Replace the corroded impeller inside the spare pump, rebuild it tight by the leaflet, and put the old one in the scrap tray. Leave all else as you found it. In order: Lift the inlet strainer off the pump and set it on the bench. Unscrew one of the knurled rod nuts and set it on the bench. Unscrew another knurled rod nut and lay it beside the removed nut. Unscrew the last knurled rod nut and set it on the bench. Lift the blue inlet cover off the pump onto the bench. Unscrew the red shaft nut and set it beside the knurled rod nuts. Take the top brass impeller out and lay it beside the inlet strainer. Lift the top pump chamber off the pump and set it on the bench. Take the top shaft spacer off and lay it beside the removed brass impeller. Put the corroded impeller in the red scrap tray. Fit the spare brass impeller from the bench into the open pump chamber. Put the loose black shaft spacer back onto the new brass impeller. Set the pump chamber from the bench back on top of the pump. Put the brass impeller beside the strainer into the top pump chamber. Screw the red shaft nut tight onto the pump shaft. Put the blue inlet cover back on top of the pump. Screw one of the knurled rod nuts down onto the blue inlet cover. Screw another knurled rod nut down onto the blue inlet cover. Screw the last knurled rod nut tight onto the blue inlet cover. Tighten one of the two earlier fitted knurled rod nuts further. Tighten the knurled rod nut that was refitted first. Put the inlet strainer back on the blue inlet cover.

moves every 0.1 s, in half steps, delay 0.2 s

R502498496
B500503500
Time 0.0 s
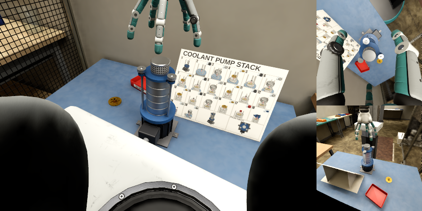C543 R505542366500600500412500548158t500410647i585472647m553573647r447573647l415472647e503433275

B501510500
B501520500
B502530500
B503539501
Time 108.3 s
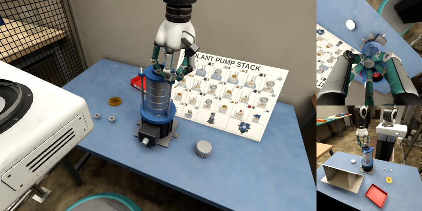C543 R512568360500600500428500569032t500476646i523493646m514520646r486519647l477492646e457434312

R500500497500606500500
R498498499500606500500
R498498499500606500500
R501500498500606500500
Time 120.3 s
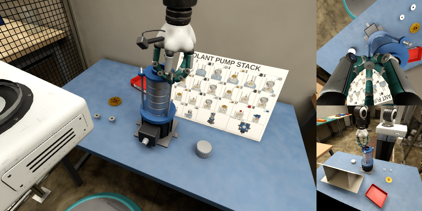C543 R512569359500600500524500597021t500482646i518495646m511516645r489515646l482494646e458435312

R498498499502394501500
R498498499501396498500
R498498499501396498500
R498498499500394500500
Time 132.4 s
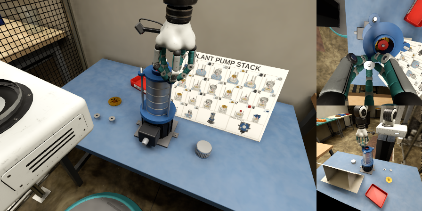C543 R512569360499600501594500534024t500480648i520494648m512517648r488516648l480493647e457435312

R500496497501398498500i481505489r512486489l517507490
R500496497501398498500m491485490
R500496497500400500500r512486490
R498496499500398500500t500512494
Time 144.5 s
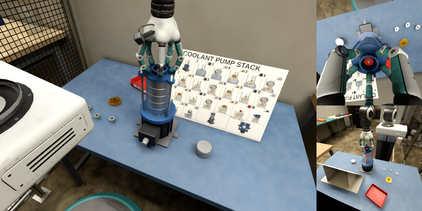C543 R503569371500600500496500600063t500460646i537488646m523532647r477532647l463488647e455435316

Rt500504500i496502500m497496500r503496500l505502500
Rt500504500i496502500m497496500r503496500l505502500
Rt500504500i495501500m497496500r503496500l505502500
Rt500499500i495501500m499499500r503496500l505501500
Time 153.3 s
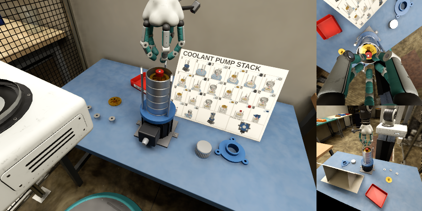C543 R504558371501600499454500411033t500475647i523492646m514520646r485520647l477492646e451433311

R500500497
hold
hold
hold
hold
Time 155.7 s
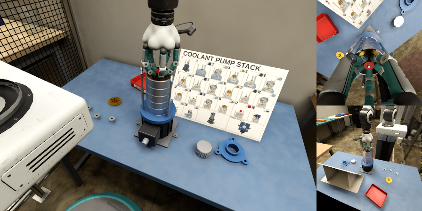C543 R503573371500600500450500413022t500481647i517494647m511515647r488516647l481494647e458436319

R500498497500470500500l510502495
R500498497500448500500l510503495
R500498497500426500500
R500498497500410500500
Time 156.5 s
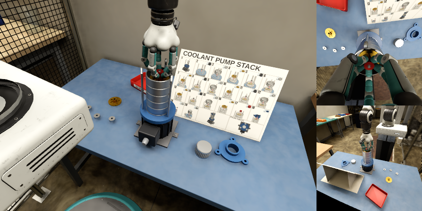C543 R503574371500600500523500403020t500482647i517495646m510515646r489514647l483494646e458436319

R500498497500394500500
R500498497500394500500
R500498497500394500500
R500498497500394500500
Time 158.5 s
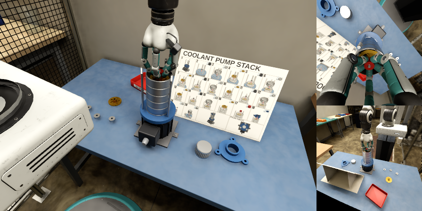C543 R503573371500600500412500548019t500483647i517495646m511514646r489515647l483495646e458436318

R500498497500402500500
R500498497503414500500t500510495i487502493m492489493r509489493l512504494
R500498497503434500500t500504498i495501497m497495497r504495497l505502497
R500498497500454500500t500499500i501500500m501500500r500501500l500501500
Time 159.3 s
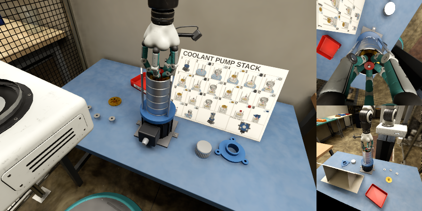C543 R503573371500600500419500441022t500481647i518495646m511516647r488516647l482494646e457436318

Rt500494499i505498499m503504499r497504499l495499499
R498498499500502500500i504498500m502503500l496499500
R498498499500514500500t500498499i502499500r499502499
R500498497500530500500l500500501
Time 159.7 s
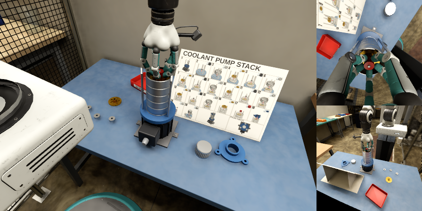C543 R503573371500600500420500440027t500478647i520494646m512517647r487517647l479493646e457436318

R500498497500552500500t500501500
R500498497500574500500l501500500
R500500497500590500500
R501500498500600500500
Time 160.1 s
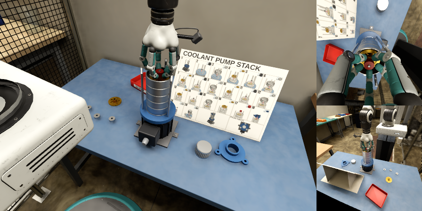C543 R503573371500600500409500459032t500476646i522493646m514519647r486519646l477493647e457436318

R501498498500604500500
R500498497500606500500
R500498497500606500500
R500498497500606500500
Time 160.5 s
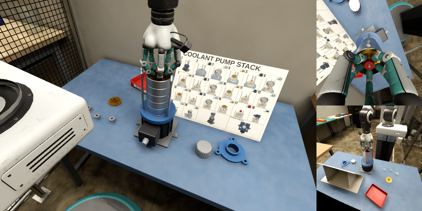C543 R503573371500600500408500539031t500476646i522493646m514519647r486520646l478493647e457436318

R500498497500606500500
R500498497500606500500
R500498497500606500500
R500500497500606500500
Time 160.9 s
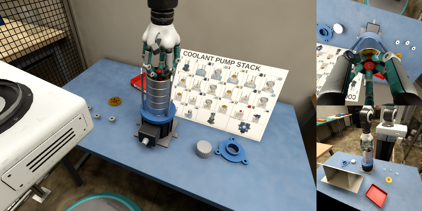C543 R503573371500600500464500593031t500476646i522493646m514519647r486520646l478493647e457436318

R498500499500604500500
R500498500500604500500
R501498498502606501500
R501498496502606501500
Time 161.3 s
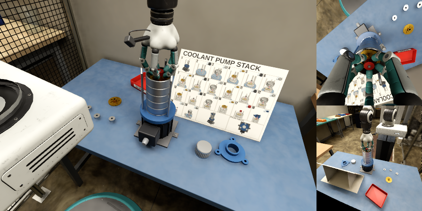C543 R503573371500600500541500591031t500476646i522493646m514519647r486520646l478493647e457436318

R500498497500606500500
R500498497500606500500
R500500497500606500500
R500500497500606500500
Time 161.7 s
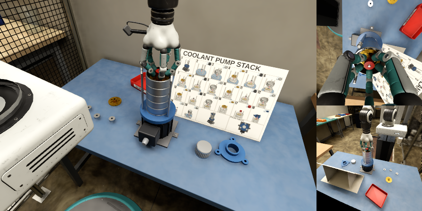C543 R503573371500600500594500534031t500476646i522493646m514519647r486520646l478493647e457436318

R500498497500604500500
R500498497500604500500
R500498497500606500500
R500498497500606500500
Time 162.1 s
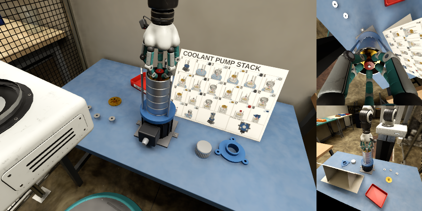C543 R503573371500600500594500466031t500476646i522493646m514519647r486519646l478493647e458436318

R500498497500606500500
R500498497500606500500
R500498497500604500500
R500498497500598500500
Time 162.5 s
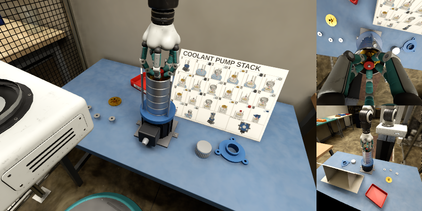C543 R503573371499600500532500405031t500476646i522493646m514519647r486519646l478493647e458436318

R498500499498588499500
R498500499498566499500
R501498498501544498500m499499500l501500500
R501498498501522498500t500504500i497501500m497496500r502497500l504501500
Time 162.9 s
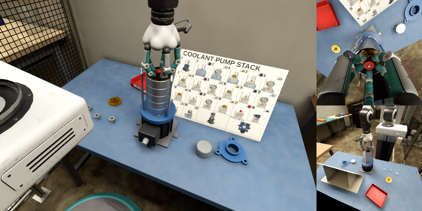C543 R503573371499600500470499405031t500476646i522493646m514519647r486519646l478493647e458436318

R500498497500502500500i496501501l505502500
R500498497500484500500t500504501m497495500r502497501l505502500
R500498497500472500500t500504500i495502500m496495499r502496500l505502500
R500498497500452500500t500505500i494502499m499499499r502496500l500500499
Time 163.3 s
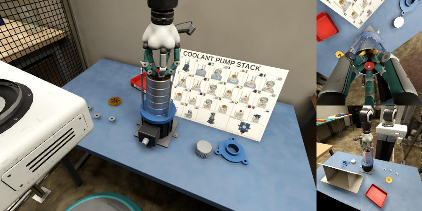C543 R503573371500600500453500412025t500480646i520493647m512516647r488517646l481494647e457436318

R500500497500430500500t500501499i498501499r503495500l500500499
R500500497502412501500t500504498i495501497m497494497r503497498l507503497
R500498497502402501500t500508496i490502494m493489494r507492494l513505494
R500498497500396500500t500512494i484504491m490485491r510488490l517506491
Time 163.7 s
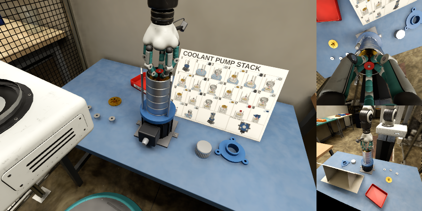C543 R503573371500600500494500400022t500481647i518495647m511516647r488515648l481494647e457436318

R500498497500394500500i484504491r510488491l517506491
R500498497500394500500l516506491
R500498497500396500500
R500496497500396500500r510489492
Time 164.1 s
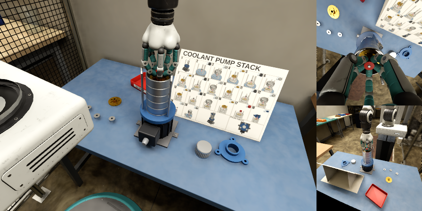C543 R503573371500600500558500419019t500482647i517495646m510514647r489514646l483494647e458436318

R500498497500394500500i484503492
R500498497502394501500
R500496497502394501500
R500498497500394500500
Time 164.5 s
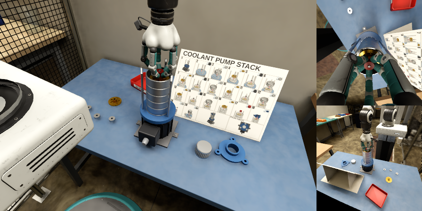C543 R503573371500600500599500484019t500482647i517495646m510514647r489514646l483494647e457436318

R500498497500396500500
R500496497500396500500
R500498497500394500500
R500498497500394500500
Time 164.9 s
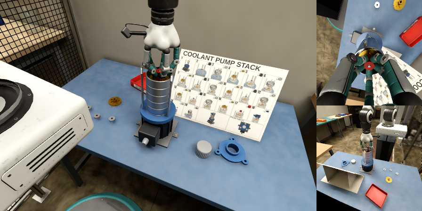C543 R503573371500600500581500559019t500482647i517495647m510514647r489514646l483494647e458436318

R500496497500394500500
R500498497500394500500
R500498497502396501500
R500498497502396501500
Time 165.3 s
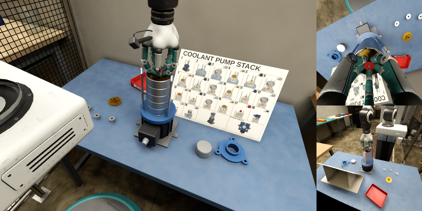C543 R503573371500600499505501600019t500482647i517495647m510514647r489514646l483494647e457436318

R500498497501394498500
R500498497501394498500
R500498497500396500500
R500498497500396500500
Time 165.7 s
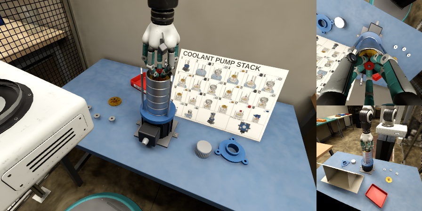C543 R503573371500600500432500574019t500482647i517495647m510514647r489514646l483494647e457436318

R500498497500394500500
R500498497500394500500
R500498497502402501500
R500498497502410501500m491488493l515504492
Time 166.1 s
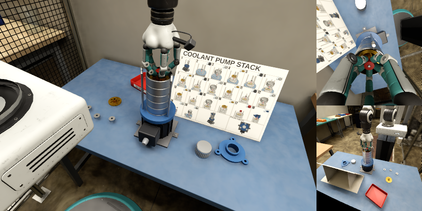C543 R503573371500600500400500504019t500482647i517495647m510514647r489514646l483494647e457436318

R500498497500428500500t500505498i492501497m496494497r505495497l507502497
R500498497500450500500t500499500i500500501m500499500r501500500l500501500
R500498497500472500500i501500500m501500500r500501500l499500500
Rm500501499r500501499
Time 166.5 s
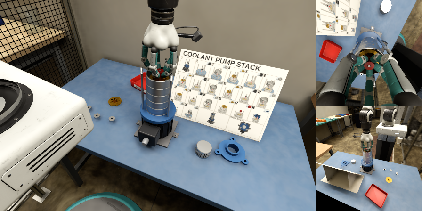C543 R503573371500600500416500446020t500482647i517495647m511515647r489515647l483494647e457436318

Rt500500499i501500499m500501499r500501499l499500499
Rt500499499i501499499m501501499r499501499
Rt500495500i504498500m503503500r497503500l496499500
Rl496499500
R500498497500508500500t500497500i503499500r499502500l497499500
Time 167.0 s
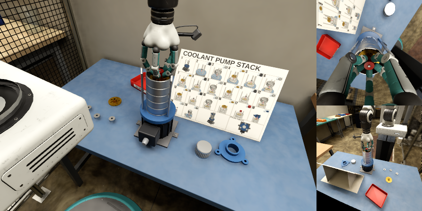C543 R503573371500600499420500440024t500480647i519494647m511516647r488516646l481494647e457436318

R500498497500522500500r500501500
R501498498501544498500t500501500
R501498498501566498500
R500498497500584500500
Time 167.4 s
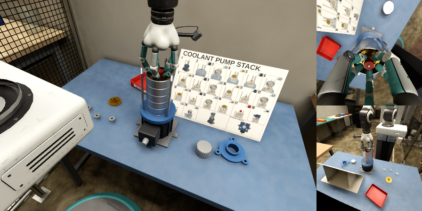C543 R503573371500600499416499446031t500476647i522493647m514519647r486519646l477493647e457436318

R500498497500596500500
R500498497500604500500
R500498497500606500500
R500498497500606500500
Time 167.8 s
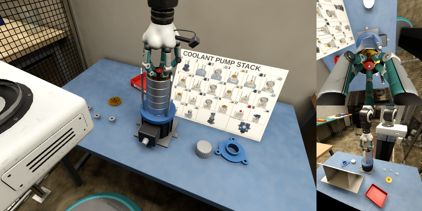C543 R503573371500600500400500503031t500477647i523493647m514519647r487519646l477493647e457436318

R500500497500606500500
R498500499500606500500
R498498499500604500500
R500498497500604500500
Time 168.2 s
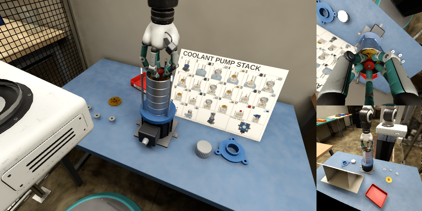C543 R503573371500600500425500566031t500477647i523493647m514519647r487519646l477493647e457436318

R500498497500606500500
R500498497500606500500
R501498498500606500500
R501500498500606500500
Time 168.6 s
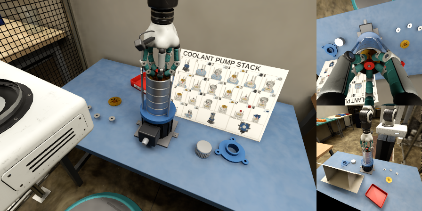C543 R503573371500600500505500600031t500477647i523493647m514519647r487519646l477493647e457436318

R500500497500606500500
R500498497500606500500
R500498497501604498500
R500498497501604498500
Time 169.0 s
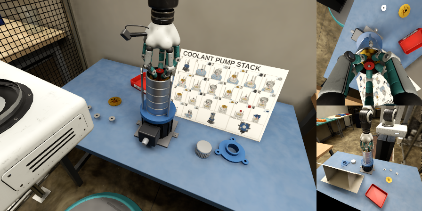C543 R503573371500600500568501573031t500477647i523493647m514519647r487519646l477493647e457436318

R500498497500606500500
R500498497500606500500
R500500497500606500500
R500498497500606500500
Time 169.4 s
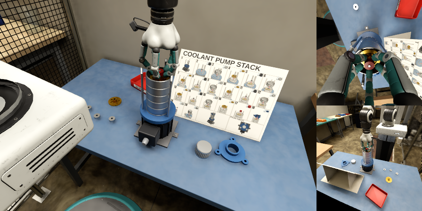C543 R503573371500600500600500493031t500477647i523493647m514519647r487519646l477493647e457436318

R500498497500606500500
R500498497500604500500
R500500497500604500500
R501498498500606500500
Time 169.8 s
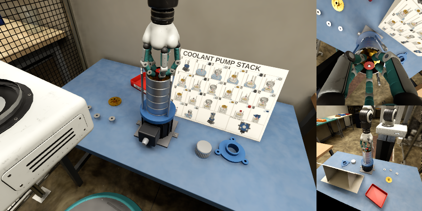C543 R503573371500600500565500424031t500477647i523493647m514519647r487519646l477493647e457436318

R501498498500602500500
R500498497500592500500
R500500497501576498500
R498498499501554498500
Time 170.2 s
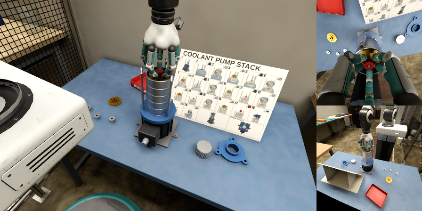C543 R503573371499600500492500400031t500477647i523493647m514519647r487519646l477493647e458436318

R498498499500530500500t500504500i497501500m498497500r501498501l503501500
R500498497500508500500t500505500i495502500m497496500r502497501l505502500
R500498497500492500500t500506500m497496500r503496500l505502500
R500498497500478500500t500506500i494502500m496495500r504495500l505502500
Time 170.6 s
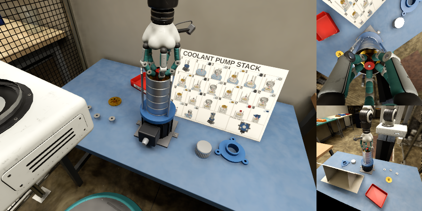C543 R503573371500600500452500412030t500477647i522493647m514519647r487519646l478493647e457436318

R500498497500460500500t500501500i494502500m496495500r504495500l506502500
R500500497500438500500t500503498i496501498m498496498r502497498l504501498
R500500497500418500500t500508495i491502494m495492494r506492494l509503494
R500500497500404500500t500512494i486504491m492488491r509488491l514506491
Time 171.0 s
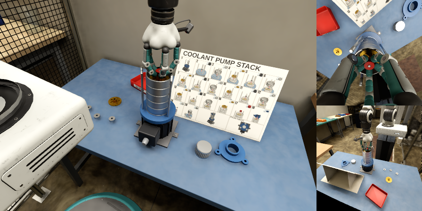C543 R503573371500600500467500406022t500482648i518495648m511516648r489516648l482494648e457436318

R500498497500398500500t500513494i485504491m491486491r510487491l515506491
R500498497500396500500t500512494r510488491
R500498497500396500500
R500496497502394501500
